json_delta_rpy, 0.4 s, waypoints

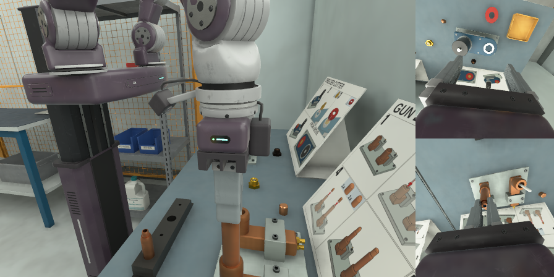R 472 -434 172, 0 0 -100, -1 100 0, 15. L 412 210 281, 1 0 -100, 0 100 0, 94. Base. Camera 516 -682 350, -25 91 -32, 97 25 -5

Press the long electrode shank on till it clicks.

{"right": {"position": {"x": 0.6, "y": -0.7, "z": 2.5}, "rotation": {"roll": 0.2, "pitch": 0.2, "yaw": 0.0}, "grip": 0.00}, "left": {"position": {"x": 0.3, "y": -0.9, "z": 0.5}}}
